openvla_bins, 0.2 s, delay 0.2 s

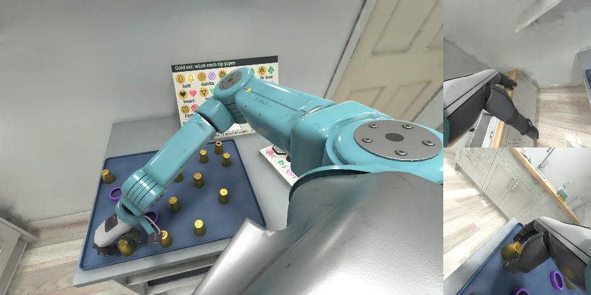R -251 254 517, 0 69 72, -95 23 -22, 50, tips 15 15 125, 21 79 126, 4 79 125. L -506 -37 3, 0 70 72, 79 44 -43, 96, tips 15 12 123, 21 -106 124, 4 -106 125. Base. Head -52 46. Camera 1403, 0 -69 -72

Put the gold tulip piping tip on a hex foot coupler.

128 128 128 128 128 128 98 128 128 128 128 127 128 128 128 128 128 128 128 128 128 128 255 128 128 128 128 128 128 128 128 128 128 128 128 128 128
